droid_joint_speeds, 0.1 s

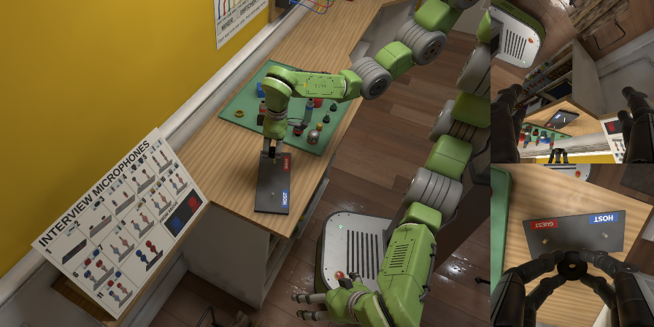R joints -35 18 32 60 124 142 68, 492 90 151, 0 -1 -100, -1 100 -1, 18, tips 18 -17 146, 18 16 146, -18 18 146, -18 -16 145. L joints 69 -8 60 49 133 164 -102, 304 503 143, 26 -43 -87, 85 52 0, 126, tips 18 74 147, 18 -74 147, -18 -74 147, -18 74 147. Torso joints 790. Base. Camera 435 830 946, 12 -64 -76, -98 -20 0

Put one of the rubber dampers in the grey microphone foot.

[-0.28, 0.46, -0.66, -0.24, 0.53, -0.73, 0.68, 0.98, 0.000, 0.000, 0.000, 0.000, 0.000, 0.000, 0.000, 0.000, 0.000, 0.000, 0.000, 0.000, 0.00, 0.00, 0.00, 0.00, 0.00, 0.00, 0.00, 0.00, 0.000, 0.000, 0.000, 0.000, 0.000, 0.000, 0.000, 0.000, 0.000, 0.000, 0.000, 0.000, 0.000, 0.000, 0.000, 0.00]
